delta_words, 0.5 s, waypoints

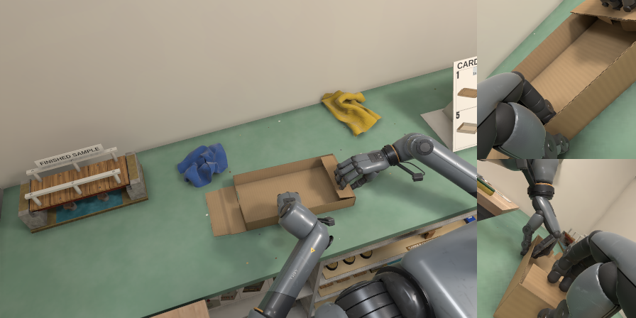R 267 970 674, -54 84 -11, -82 -55 -18, 32, tips 17 22 124, 26 70 124, 6 70 124, -15 71 121. L 93 1006 592, -1 100 6, 8 6 -99, 0, tips 17 -39 123, 24 -51 125, 6 -50 123, -13 -47 120. Camera 1027, -5 77 63, 100 7 0

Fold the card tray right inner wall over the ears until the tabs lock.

R left 2 down 3 away 1 tipright 2t500501500i500500500m500501500r500500500 L left 1 down 11 near 1 tipnear 1t505464480i498525487m500507496r500505497
